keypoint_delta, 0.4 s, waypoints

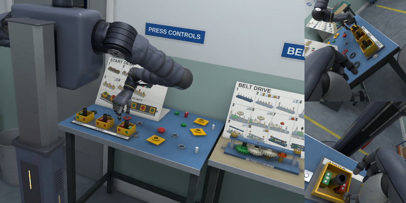R -92 617 1282, 0 100 0, -53 0 -85, 24, tips 15 20 124, 15 74 125, 7 44 70, -10 41 62, -21 40 56. L -525 529 1529, 22 97 -13, -83 26 49, 19, tips 15 -23 125, 15 -70 125, 6 -43 74, -10 -41 66, -22 -39 59. Camera 700, 3 38 93, 100 -8 0

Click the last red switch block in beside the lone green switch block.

R533466510513500492483500508t500497500i500503500m499500504r500499503l500499503 L500500500496501502504499498t500500500i500501500m500500500r500500499l500500499
